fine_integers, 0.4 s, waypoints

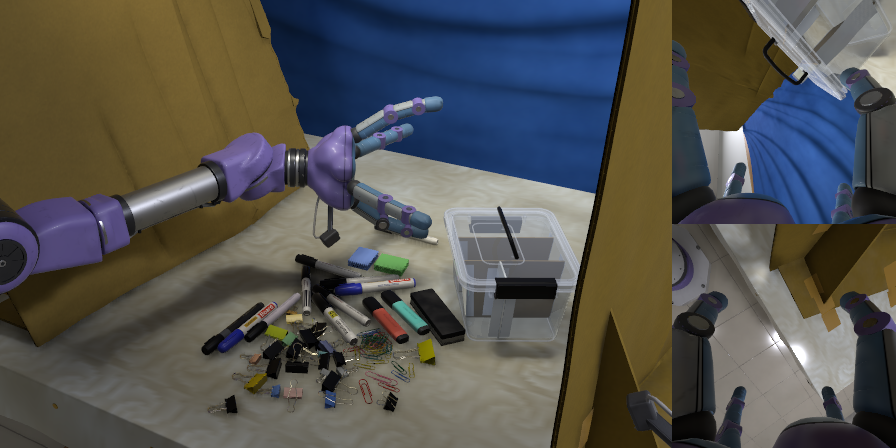R 537 -473 143, 26 17 -95, 59 -81 2, 195, tips 0 -110 179, 109 0 179, 0 109 179, -109 0 179. L 841 119 215, 74 -67 -3, 1 5 -100, 195, tips 0 109 179, 146 0 158, 0 -110 179, -146 0 158. Camera 57 -548 708, 58 64 -50, 74 -67 0
53653,-47310,14290,-28714,-9414,-4732,19540,0,-10956,17894,10935,-12,17900,-1,10935,17900,-10935,-12,17900,84076,11950,21465,-7342,17609,-16734,19540,0,10945,17874,14574,2,15758,-10,-10966,17880,-14600,0,15755

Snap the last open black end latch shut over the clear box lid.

53648,-47321,14288,-28712,-9409,-4730,19540,0,-10956,17894,10935,-12,17900,-1,10935,17900,-10935,-12,17901,89981,11983,17697,-6767,18726,-14481,19481,0,10913,17876,14592,2,15737,-11,-10954,17876,-14635,0,15764
